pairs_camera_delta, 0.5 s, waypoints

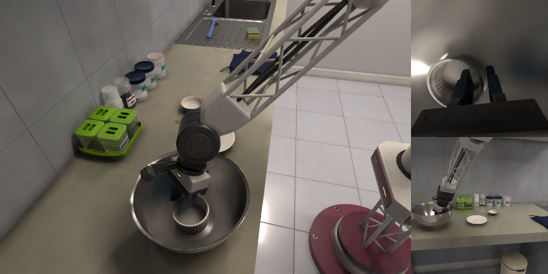R -59 157 642, -24 85 47, -58 -51 64, 26. Camera 592, -2 -74 -68

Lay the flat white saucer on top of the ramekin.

position x=+0 y=-10 z=-9 rotation rx=-0.2 ry=+0.1 rz=-0.1
